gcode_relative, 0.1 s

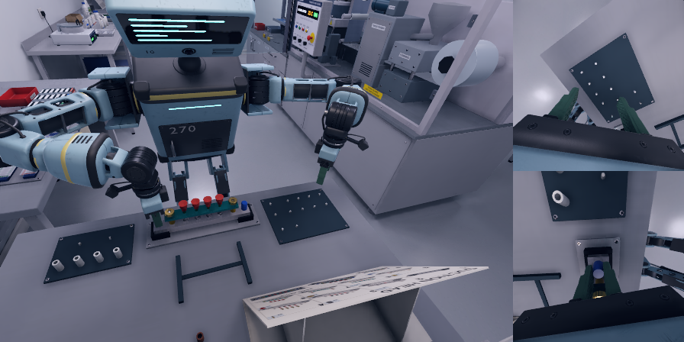R 418 -165 67, 0 0 -100, -99 -17 0, 18. L 433 369 152, 0 0 -100, 71 -70 0, 70. Base. Camera 947 -57 657, -73 27 -63, 30 95 6

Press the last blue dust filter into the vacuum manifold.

T1 G91 G1 X0.0 Y0.0 Z-3.1 A0.0 B0.0 C0.0 S0.1
